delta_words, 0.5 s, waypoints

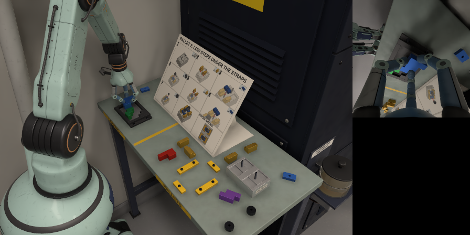R -240 767 1031, 3 100 -1, 81 -2 59, 25, tips 0 -15 145, 20 11 146, -20 12 146. Base. Camera 1679, -3 65 76, 100 4 0

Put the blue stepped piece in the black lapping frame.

R right 1 down 9 near 2 tipaway 0 close 15t500504498i487497495m513496495
